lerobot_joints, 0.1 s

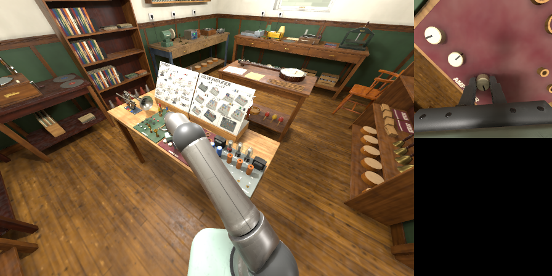R joints -44 59 -15 64 15 59 4, 583 392 38, 0 0 -100, 41 -91 0, 25. Torso joints 505. Head 5 46. Camera 13 156 718, 70 6 -72, 8 -100 0
{"j1.pos": -43.6, "j2.pos": 59.4, "j3.pos": -15.2, "j4.pos": 63.6, "j5.pos": 15.1, "j6.pos": 58.6, "j7.pos": 3.8, "grip.pos": 22, "t1.pos": 504.6, "pan.pos": 4.5, "tilt.pos": 45.8}

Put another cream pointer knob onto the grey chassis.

{"j1.pos": -43.5, "j2.pos": 55.7, "j3.pos": -14.9, "j4.pos": 67.0, "j5.pos": 14.2, "j6.pos": 58.8, "j7.pos": -1.0, "grip.pos": 15, "t1.pos": 504.4, "pan.pos": 4.4, "tilt.pos": 45.8}
